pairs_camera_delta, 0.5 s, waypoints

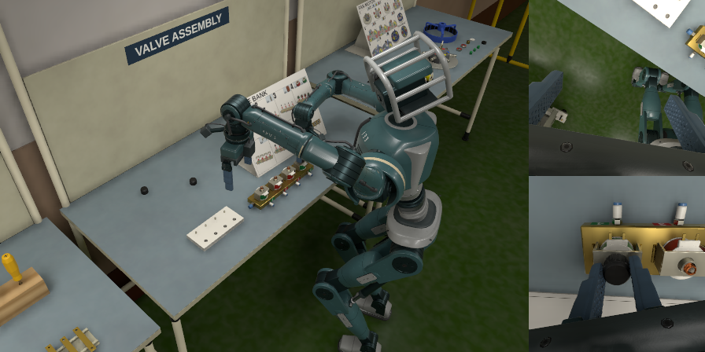R 144 -75 1824, 1 75 66, -48 58 -66, 27. L -71 -9 1300, 0 75 66, 39 -61 69, 110. Base. Camera 2039, 0 -75 -66

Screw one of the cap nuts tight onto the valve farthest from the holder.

R: position x=+0 y=+1 z=-1 rotation rx=+0.7 ry=+51.6 rz=+45.4 grip=-6 | L: position x=+0 y=+0 z=+0 | base forward=+0 left=+0 turn_left=+0.0
